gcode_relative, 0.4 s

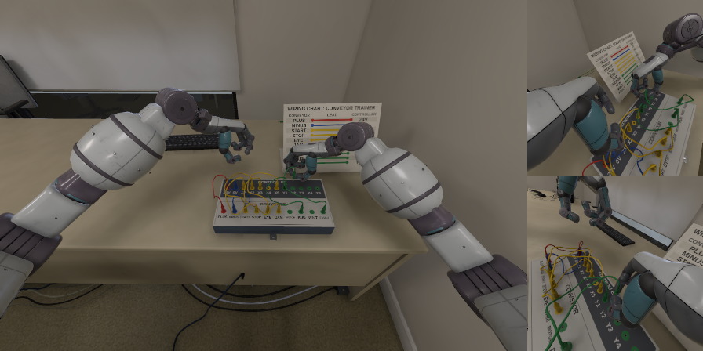R 732 -114 117, -20 29 -94, 76 65 4, 0, tips 25 44 133, 27 69 135, 9 56 79. L 728 68 211, -23 -31 -92, -82 57 1, 12, tips 24 -35 133, 26 -81 135, 9 -55 93. Base. Head 0 45. Camera 225 -1 630, 71 0 -71, 0 -100 0

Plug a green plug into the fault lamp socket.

T1 G91 G1 X0.0 Y-0.9 Z-23.2 A0.0 B0.0 C0.0 S0.5
T2 G91 G1 X0.0 Y0.0 Z0.0 A0.0 B0.0 C0.0 S12.0
